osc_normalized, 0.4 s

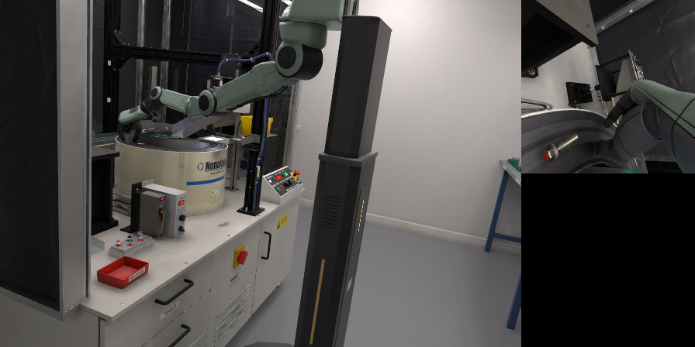R 927 -179 323, 34 -33 -88, 77 63 6, 16, tips 21 30 150, 21 78 150, 8 52 89, -13 49 79. Base. Camera -389 1190 638, 41 -88 -23, -89 -44 10

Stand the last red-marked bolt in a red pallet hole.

[-0.006, 0.000, 0.313, -0.014, -0.034, 0.043, 0.78, -0.016, 0.051, -0.009, 0.000, 0.000, 0.000, 0.000, 0.000, 0.000, 0.000, 0.000, 0.000, 0.000, 0.000, -0.001]
